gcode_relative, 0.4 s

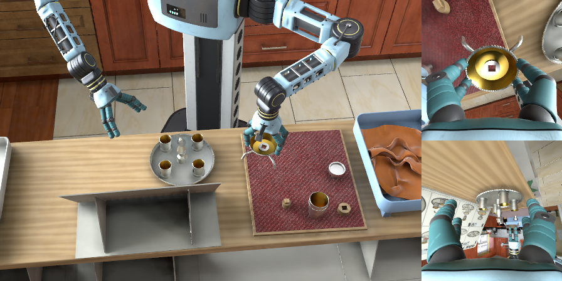R 454 -78 111, 16 69 -71, -97 22 0, 112, tips 19 -66 131, 19 66 131, -19 66 131, -19 -66 131. L 401 361 135, 0 0 -100, -1 -100 0, 76, tips 19 46 131, 19 -46 131, -19 -45 131, -19 46 131. Base. Camera 1494 602 1525, -58 -22 -78, -36 93 0

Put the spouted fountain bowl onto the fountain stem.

T2 G91 G1 X15.7 Y-65.4 Z19.7 A0.0 B-0.2 C7.3 S61.4
